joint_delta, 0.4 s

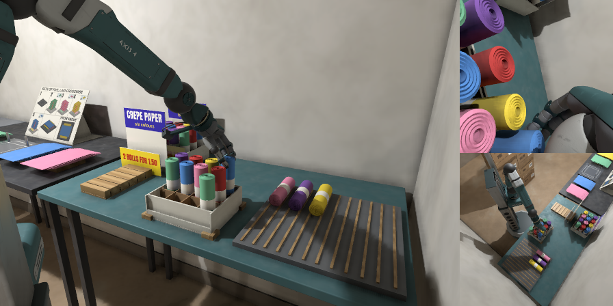R joints 73 20 110 6 -45, 217 -562 143, -33 -36 -87, 78 -63 -3, 35, tips 15 22 125, 22 71 125, 4 71 125. Torso joints 558. Base. Camera -492 -233 432, 86 -41 -32, -43 -90 0

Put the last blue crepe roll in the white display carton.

R500500500500500508t500495500i500505500m500505500 B500500500
